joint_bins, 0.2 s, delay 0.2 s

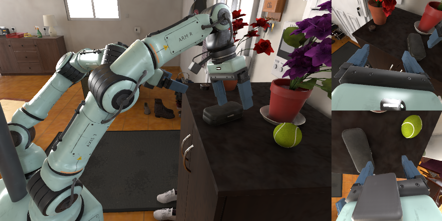R joints -4 18 -15 45 -33 97 -3, 409 -440 97, 10 -35 -93, -31 -90 31, 83. L joints -24 50 72 82 -110 86 -112, 403 -228 103, 85 -25 -47, -33 -94 -10, 94. Torso joints 340. Camera -100 -636 347, 65 58 -48, 67 -74 1

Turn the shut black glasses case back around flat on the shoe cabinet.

124 137 129 124 128 128 135 224 162 112 149 149 141 122 127 255 128
